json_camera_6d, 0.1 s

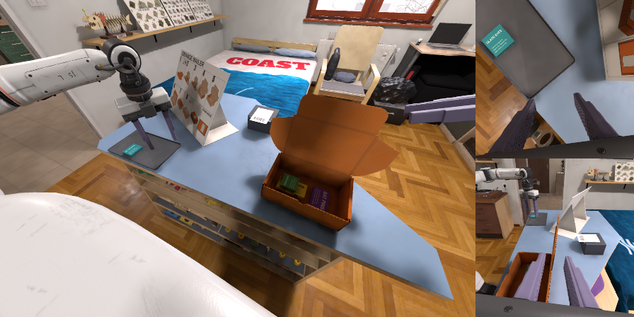R 384 -98 353, -83 0 56, 47 -55 69, 34. L -260 -62 564, 0 65 76, 83 -43 36, 69. Base. Head 28 46. Camera 470, 0 -69 -72
{"right": {"position": [0.384, -0.098, 0.353], "rotation": [-0.314, -0.832, -0.457, 0.468, -0.554, 0.688], "gripper": 0.034}, "left": {"position": [-0.260, -0.062, 0.564], "rotation": [-0.562, -0.628, 0.538, 0.827, -0.429, 0.363], "gripper": 0.069}, "base": [0.000, 0.000, 0.000], "head": [0.490, 0.804]}

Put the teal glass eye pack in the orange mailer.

{"right": {"position": [0.384, -0.098, 0.353], "rotation": [-0.314, -0.832, -0.457, 0.468, -0.554, 0.688], "gripper": 0.034}, "left": {"position": [-0.317, -0.075, 0.577], "rotation": [-0.703, -0.536, 0.468, 0.711, -0.524, 0.469], "gripper": 0.068}, "base": [0.000, 0.000, 0.000], "head": [0.488, 0.804]}
